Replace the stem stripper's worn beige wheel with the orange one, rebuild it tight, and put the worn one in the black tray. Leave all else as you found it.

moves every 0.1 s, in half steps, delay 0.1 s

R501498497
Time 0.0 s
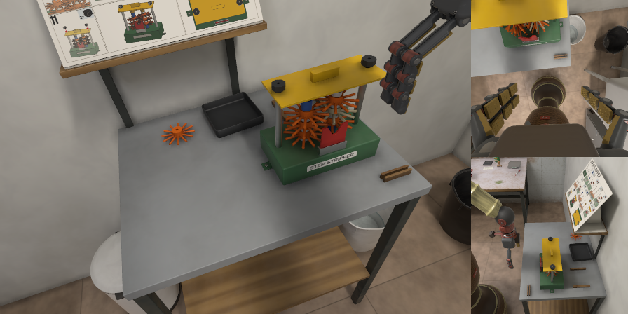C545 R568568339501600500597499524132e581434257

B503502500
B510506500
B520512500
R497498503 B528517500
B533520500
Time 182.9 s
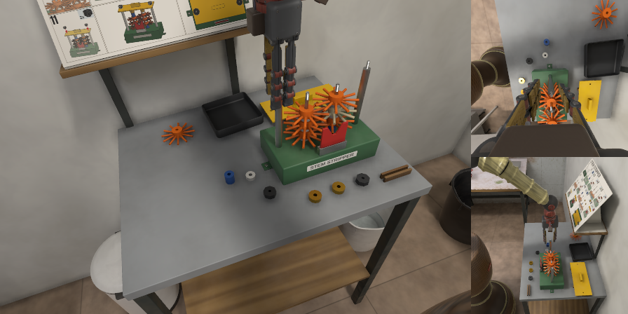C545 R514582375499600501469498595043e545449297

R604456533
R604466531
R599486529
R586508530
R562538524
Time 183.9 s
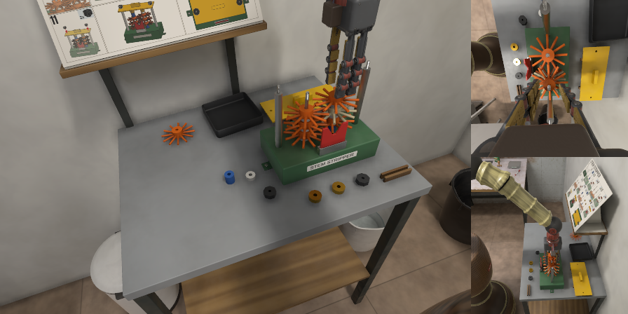C545 R546590387500600501469499595045e559452305

R502516499
hold
hold
R501496497502500499505
R501498497502500499497
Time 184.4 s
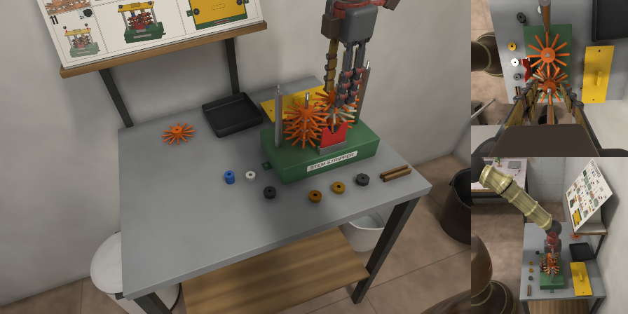C545 R546593387500600501469499595051e559454308

hold
hold
R502496499500500500507
hold
R502496499500500500473
hold
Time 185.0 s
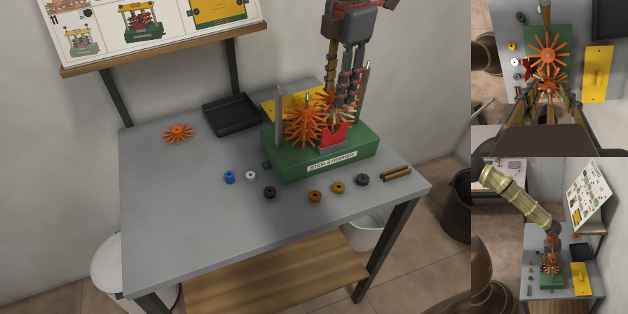C545 R546593387500600501469499595047e559454307

hold
hold
hold
hold
hold
hold
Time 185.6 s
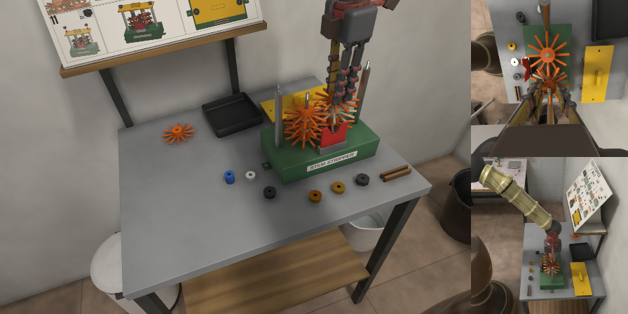C545 R546593387500600501469499595030e559454307

hold
hold
R501494497
R499480498
R499462498
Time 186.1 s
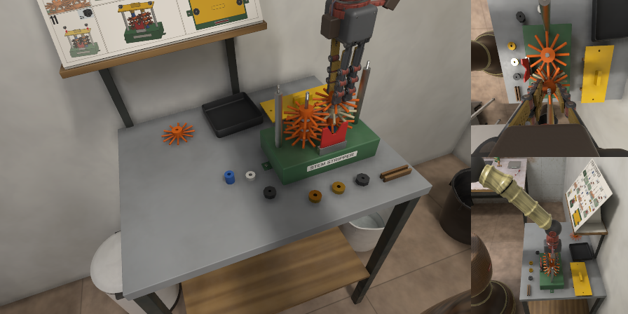C545 R546593387500600501469499595029e559454307

R499450498
R499448498
R499452498
R500460500
R499474498
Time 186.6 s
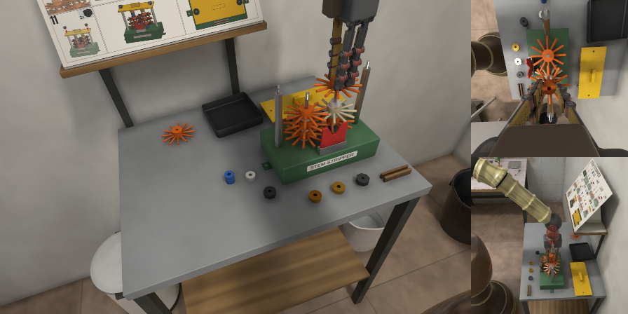C545 R546583387500600501469499595029e559450303

hold
hold
R504498499
hold
hold
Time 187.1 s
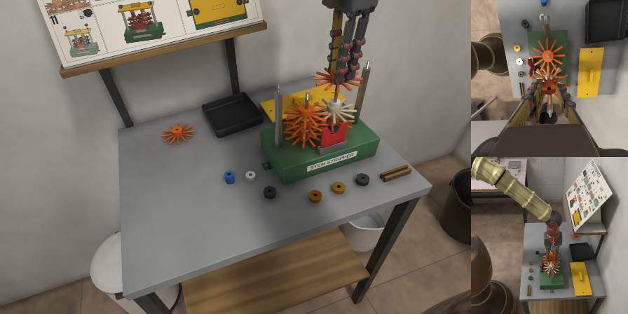C545 R545580387500600501469499595029e560449301

hold
hold
R501496497
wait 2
R495470491
R485446482
R464436462
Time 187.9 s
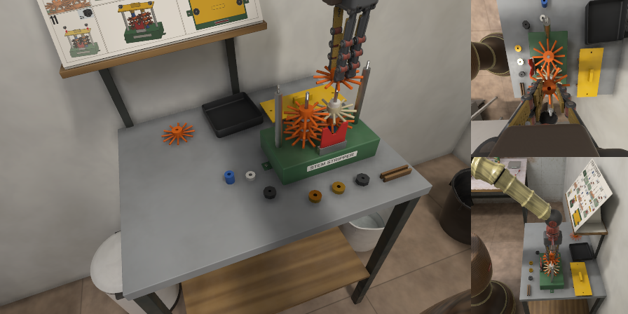C545 R545577386500600501469499595029e560448300

R441450441
R422466429
R412482426498500501500
R412496424
R413506422
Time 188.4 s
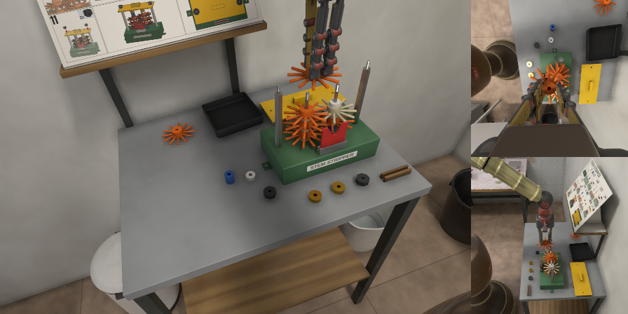C545 R527568371501600502469499595029e555440287

R415516423
R419524426
R419534428
R420546430
R427560436
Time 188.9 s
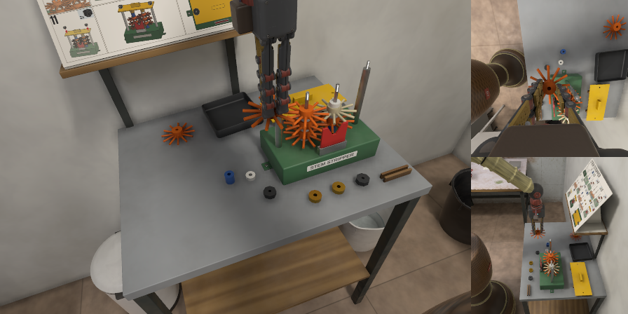C545 R505574352501600501469499595029e548439279

R436572443
R446586454
R455596466
R464606473
R472608476
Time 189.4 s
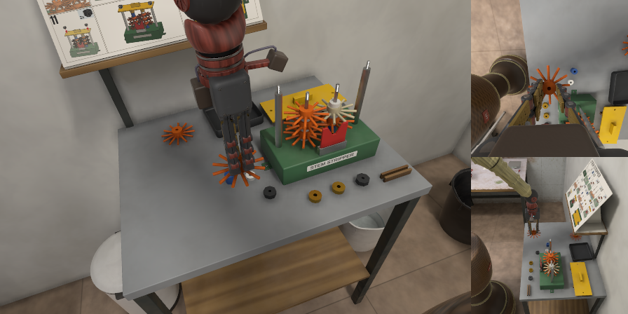C545 R490596340501600501469500595029e535447283

R481612479
R488610485
R495598493
R501580497
R504556500
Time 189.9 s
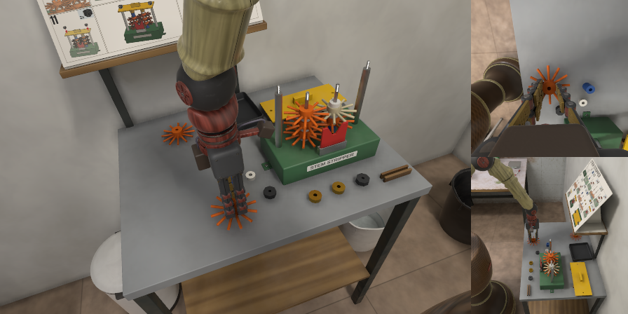C545 R485623336501600500469500595029e522462294

R506536498
R504514499
hold
hold
R504500499500500500518
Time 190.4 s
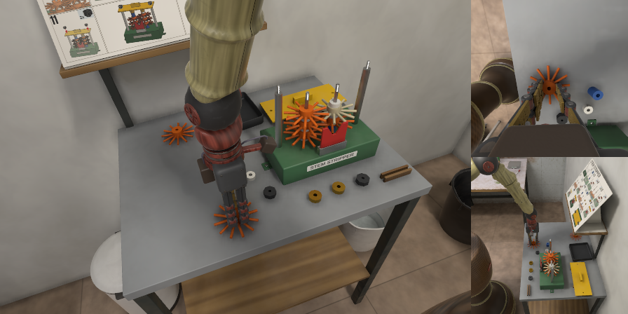C545 R485629336500600501469499595029e519468297

hold
hold
hold
hold
hold
hold
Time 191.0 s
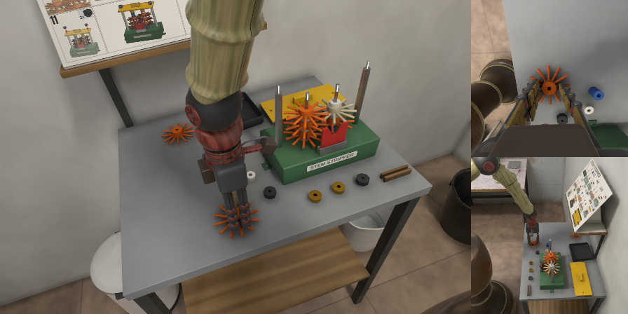C545 R486630336500600501469499595047e519468297

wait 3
R500496500
hold
hold
R502498499
hold
R502492499
R503466497
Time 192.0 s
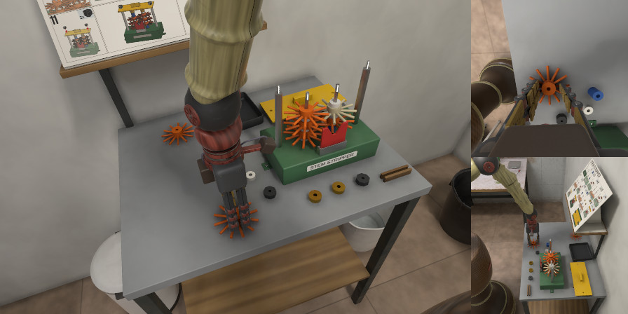C545 R485630336500600501469499595047e519468297

R506436498
R513408506
R521394516
R532388529
R543392540
